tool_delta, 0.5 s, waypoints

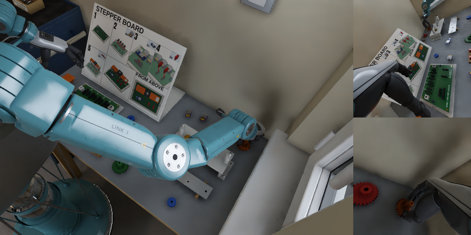R 307 750 444, 0 100 0, 90 0 44, 33, tips 15 23 124, 21 71 125, 4 70 126. L -346 606 625, 0 100 0, -95 0 -31, 96, tips 15 12 123, 21 -106 124, 4 -106 125. Base. Camera 786, 6 81 58, 100 -7 0

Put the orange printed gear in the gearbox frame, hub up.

R500500500500500500485t500506500i500492500m500489500
